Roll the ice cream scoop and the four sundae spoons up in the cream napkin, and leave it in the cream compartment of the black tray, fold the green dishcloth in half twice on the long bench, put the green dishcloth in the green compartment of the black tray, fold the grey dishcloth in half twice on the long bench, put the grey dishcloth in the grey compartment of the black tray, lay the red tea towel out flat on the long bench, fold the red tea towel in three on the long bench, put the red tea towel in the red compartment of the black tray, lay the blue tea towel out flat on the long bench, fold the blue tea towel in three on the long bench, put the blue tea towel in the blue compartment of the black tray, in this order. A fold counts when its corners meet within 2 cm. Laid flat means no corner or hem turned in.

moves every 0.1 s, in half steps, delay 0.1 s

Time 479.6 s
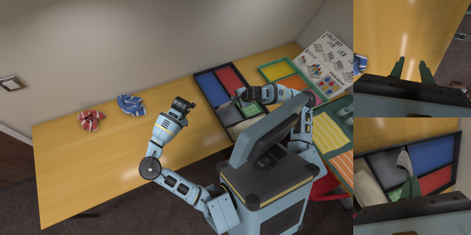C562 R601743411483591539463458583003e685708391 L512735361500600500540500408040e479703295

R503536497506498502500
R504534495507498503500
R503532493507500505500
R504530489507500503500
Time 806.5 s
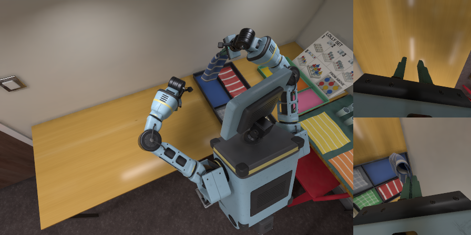C562 R572685454478585549465447577003e648677407 L507738393500600500517500401030e477696323

hold
R500506511
R500512522502500501500
R497522535504500501500
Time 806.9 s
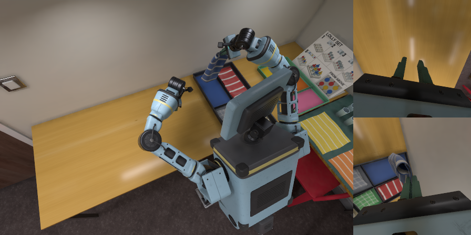C562 R572686455478585549465447577003e648677407 L507738392500600500517500401030e477696323

R495526545506500502500
R496528550506500502500
R496526548506500502500
R495524547506500502500
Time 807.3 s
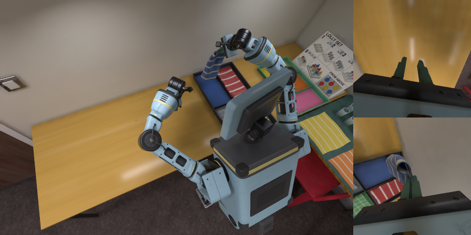C562 R571692465477582551466443575003e647681410 L507738393500600500517500401030e477696323

R493524546506500502500
R493524545506500502500
R496522543507500503500
R497518535
